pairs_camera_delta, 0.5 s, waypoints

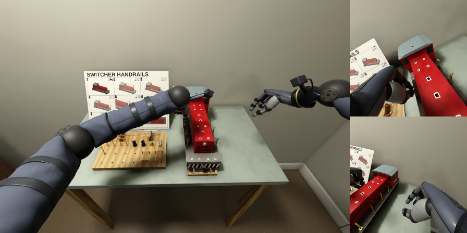R 310 -23 578, -50 61 62, -2 -72 70, 4, tips 15 32 125, 16 60 125, 6 43 74, -10 40 66, -21 39 59. L 44 5 667, 17 71 69, 14 67 -73, 0, tips 16 -39 124, 17 -51 126, 7 -44 68, -10 -41 60, -21 -40 54. Base. Camera 1373, 0 -76 -65

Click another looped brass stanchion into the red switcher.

R: position x=+0 y=+0 z=+0 thumb thumb_x=+0 thumb_y=+0 thumb_z=-1 index index_x=+0 index_y=+0 index_z=+0 middle middle_x=+0 middle_y=+0 middle_z=-1 ring ring_x=+0 ring_y=+0 ring_z=+0 little little_x=+0 little_y=+0 little_z=+0 | L: position x=-1 y=+5 z=+3 rotation rx=-0.1 ry=+0.0 rz=+0.0 thumb thumb_x=+0 thumb_y=-6 thumb_z=-2 index index_x=+0 index_y=+5 index_z=-2 middle middle_x=+0 middle_y=+0 middle_z=+0 ring ring_x=+0 ring_y=+0 ring_z=+0 little little_x=+0 little_y=+0 little_z=+0 | base forward=+0 left=+0 turn_left=+0.0
